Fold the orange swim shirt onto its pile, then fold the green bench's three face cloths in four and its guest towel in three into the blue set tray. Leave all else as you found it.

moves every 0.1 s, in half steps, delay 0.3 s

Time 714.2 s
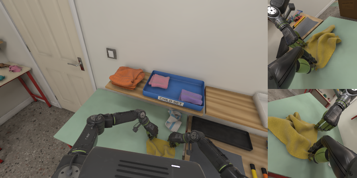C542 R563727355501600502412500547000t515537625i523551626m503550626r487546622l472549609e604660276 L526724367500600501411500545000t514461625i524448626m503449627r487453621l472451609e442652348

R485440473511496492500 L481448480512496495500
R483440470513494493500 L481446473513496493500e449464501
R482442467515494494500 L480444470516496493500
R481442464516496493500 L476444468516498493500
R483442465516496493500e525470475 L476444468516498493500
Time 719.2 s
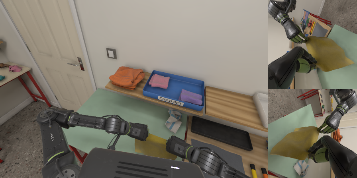C542 R546669327521582553407500537000t515539625i523552626m503551626r487546622l472549609e622640256 L507669343523582553408501538000t513460625i524448626m503448627r487453621l472451609e400628338

hold
hold
hold
hold
hold
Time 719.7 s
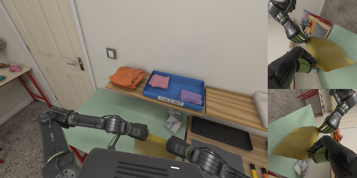C542 R546669327521582553407500537000t515539625i523552626m503551626r487546622l472549609e622640256 L507669343523582553408501538000t513460625i524448626m503448627r487453621l472451609e400628338

hold
hold
hold
hold
hold
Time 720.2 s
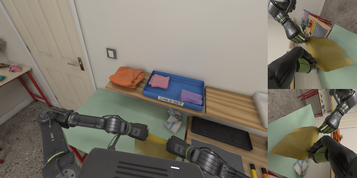C542 R546669327521582553407500537000t515539625i523552626m503551626r487546622l472549609e622640256 L507669343523582553408501538000t513460625i524448626m503448627r487453621l472451609e400628338

hold
hold
hold
hold
hold
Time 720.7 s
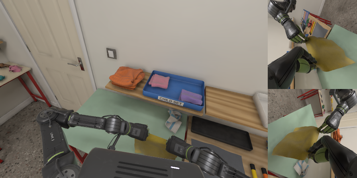C542 R546669327521582553407500537000t515539625i523552626m503551626r487546622l472549609e622640256 L507669343523582553408501538000t513460625i524448626m503448627r487453621l472451609e400628338

hold
hold
hold
hold
hold
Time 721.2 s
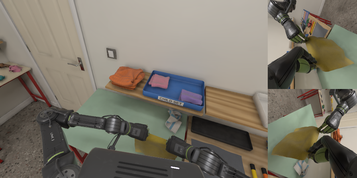C542 R546669327521582553407500537000t515539625i523552626m503551626r487546622l472549609e622640256 L507669343523582553408501538000t513460625i524448626m503448627r487453621l472451609e400628338

hold
hold
hold
hold
hold
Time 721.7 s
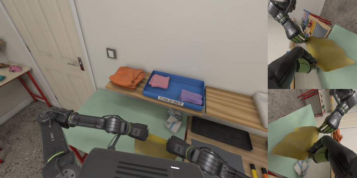C542 R546669327521582553407500537000t515539625i523552626m503551626r487546622l472549609e622640256 L507669343523582553408501538000t513460625i524448626m503448627r487453621l472451609e400628338

hold
hold
hold
R499500493495500502500 L496500495495498504500
R496500486489500503500 L493500487490498506500e503486504
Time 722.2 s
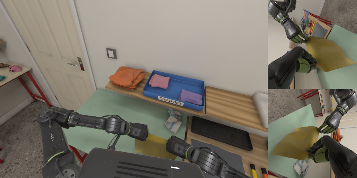C542 R546669327521582553407500537000t515539625i523552626m503551626r487546622l472549609e622640256 L507669343523582553408501538000t513460625i524448626m503448627r487453621l472451609e400628338

R493500480481502505500 L491500479483500509500
R490502474476502507500 L490502474478500511500
R488500468472500509500 L488502468474500510500
R487500465471500511500 L487502465470500513500
R485500464468500512500 L486500463470500513500
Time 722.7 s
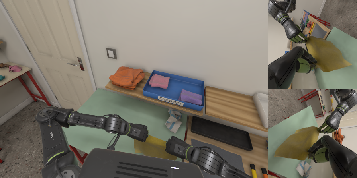C542 R544670323518588543407500538000t515539625i523552626m503551626r487546622l472549609e622639258 L505669339518588543407500538000t513460625i524448626m503448627r487453621l472451609e401626339

R485502464468500512500 L486502463470500513500
R485502464468500512500e499492506 L486502463469500515500
R485502462469500510500 L486502463469500515500
R483502461469502510500 L486504460470500513500
R484506459468502512500 L484506459468500512500
